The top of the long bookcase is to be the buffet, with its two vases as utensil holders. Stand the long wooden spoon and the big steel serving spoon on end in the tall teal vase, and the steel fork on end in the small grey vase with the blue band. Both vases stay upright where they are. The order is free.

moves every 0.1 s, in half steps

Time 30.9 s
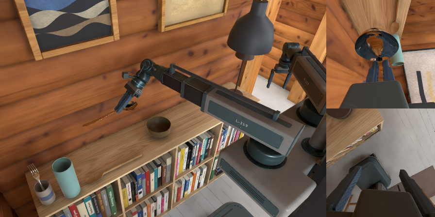C540 R670703544500600500600500496080e670642518 L454684460441569458558500418008e510642470

R501442499e500458497 L501448499e500458500
R501442499e500458497 L500448497e500458500
R500442497e499458499 L500448497e500458500
R500442497e499458499 L501448499e501458501
R501442499e499458499 L501448499e501458501
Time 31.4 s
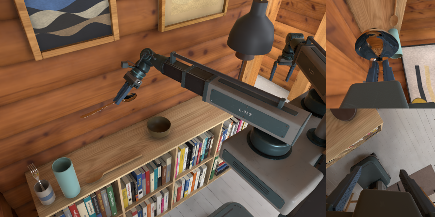C540 R670691544500600500600500496080e670629518 L454672460441569458558500418008e510629470

R501444499e499458499 L501448499e500458500
R501442499e500458497 L501448499e501458501
R501444499e500458497 L501450499e500458500
R501448499e500458497 L501454496e499458499
R500454497e500458497 L501460496e494458497
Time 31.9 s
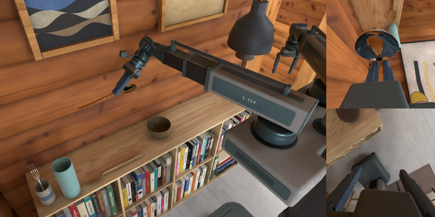C540 R670678544500600500600500496080e670617518 L454660460442570459558500418008e509617470

R501464496e500468497 L501468499e497468500
R501478499e500480497 L501478499e499480501
R501488499e500490500 L501486499e499490501
R501492499 Le499494501
hold
hold
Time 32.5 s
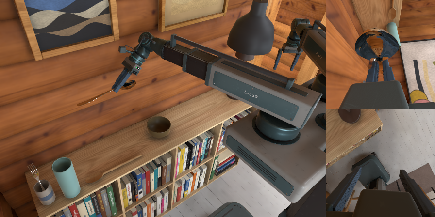C540 R670674544500600500600500496080e670611518 L454656460442571459558500418008e509611469

L490498485512490508500
L474498470524480515500
L461500457536470520500
L453502447546462524500
L450502445550460526500
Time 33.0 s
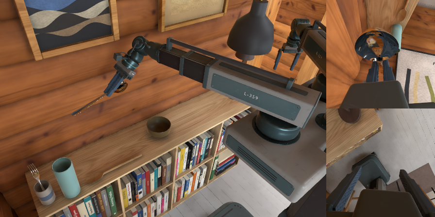C540 R670674544500600500600500496080e670611518 L445656452440572465572529437008e504611459

L450500445552460524500
L453500445550458523500
L453500445550458520500
L453500445551458518500
L455500446553458517500
